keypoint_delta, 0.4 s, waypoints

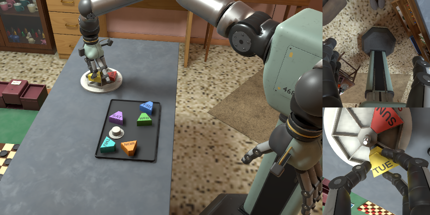R -260 758 1070, -2 100 0, 68 1 -74, 103, tips 0 -18 146, 23 18 147, 0 103 128, -23 18 147. L 263 521 369, 0 100 0, -70 0 71, 126, tips 0 76 145, 23 -74 147, 0 -74 147, -23 -74 147. Base. Camera 836, 2 67 75, 100 -4 0

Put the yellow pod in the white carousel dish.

R499510500510501489490500511t500505499i500496499m500500500r500496499 L500500500500499499500500499
